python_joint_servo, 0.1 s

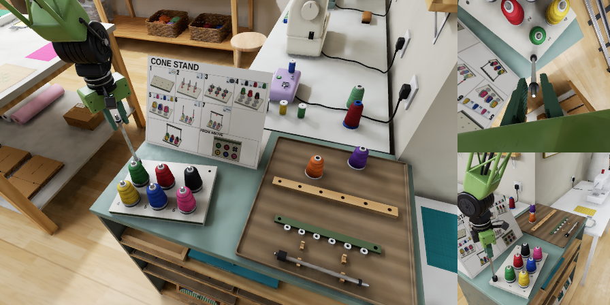R joints -21 47 103 0 30 130, 811 295 190, 0 0 -100, -95 33 0, 25. Torso joints 855. Camera 435 -260 683, 60 34 -73, 44 -90 -6
arm.servo_j([-0.373, 0.826, 1.799, 0.005, 0.518, 2.273])
arm.gripper.move(0.025)
torso.move(0.855)

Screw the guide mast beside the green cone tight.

arm.servo_j([-0.374, 0.826, 1.798, 0.004, 0.519, 2.003])
